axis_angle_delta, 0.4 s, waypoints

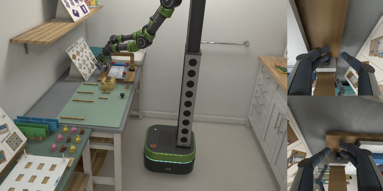R 647 -191 48, -4 42 -91, -98 -20 -5, 22, tips 0 -20 146, 12 18 147, -12 19 147. L 649 -51 49, 8 -27 -96, 100 6 7, 30, tips 0 24 145, 12 -23 147, -12 -23 147. Base. Camera 68 2134 949, 8 -88 -46, -99 -11 3

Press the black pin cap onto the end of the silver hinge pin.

right position: 0.7 0.3 0.0; rotation: -0.31 0.26 -0.91 9.3; gripper: 2.2; thumb: 0.0 0.0 0.0; index: 0.0 0.0 0.0; middle: 0.0 0.1 0.0
left position: 0.0 -0.1 0.0; rotation: -0.21 -0.12 0.97 0.1; gripper: 3.0; thumb: 0.0 0.1 0.0; index: 0.0 0.0 0.0; middle: 0.0 0.0 0.0
base: 0.0 0.0 0.0
